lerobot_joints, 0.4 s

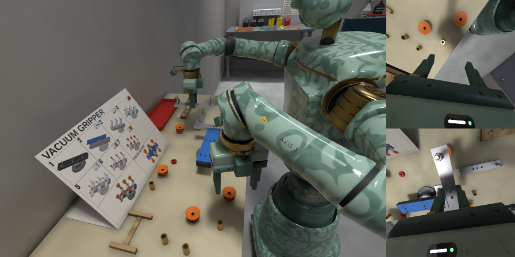R joints 105 26 -87 92 -125 117 32, 517 -106 164, 0 0 -100, -11 -99 0, 27. L joints 117 82 -92 129 145 -124 13, 361 357 182, 0 -1 -100, -98 -22 0, 74. Torso joints 285. Base. Camera 395 687 566, 14 -82 -55, -99 -12 -7
{"right_j1.pos": 104.9, "right_j2.pos": 26.4, "right_j3.pos": -86.8, "right_j4.pos": 91.6, "right_j5.pos": -124.7, "right_j6.pos": 117.4, "right_j7.pos": 32.3, "right_grip.pos": 25, "left_j1.pos": 116.8, "left_j2.pos": 82.1, "left_j3.pos": -92.1, "left_j4.pos": 128.6, "left_j5.pos": 144.7, "left_j6.pos": -123.9, "left_j7.pos": 13.2, "left_grip.pos": 68, "t1.pos": 285.1, "forward.pos": 0.0, "left.pos": 0.0, "turn_left.pos": 0.0}

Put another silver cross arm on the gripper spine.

{"right_j1.pos": 105.0, "right_j2.pos": 26.4, "right_j3.pos": -86.8, "right_j4.pos": 91.7, "right_j5.pos": -124.7, "right_j6.pos": 117.4, "right_j7.pos": 32.5, "right_grip.pos": 16, "left_j1.pos": 116.8, "left_j2.pos": 82.2, "left_j3.pos": -92.1, "left_j4.pos": 128.7, "left_j5.pos": 144.7, "left_j6.pos": -124.0, "left_j7.pos": 13.1, "left_grip.pos": 68, "t1.pos": 285.1, "forward.pos": 29.3, "left.pos": -29.5, "turn_left.pos": 11.7}
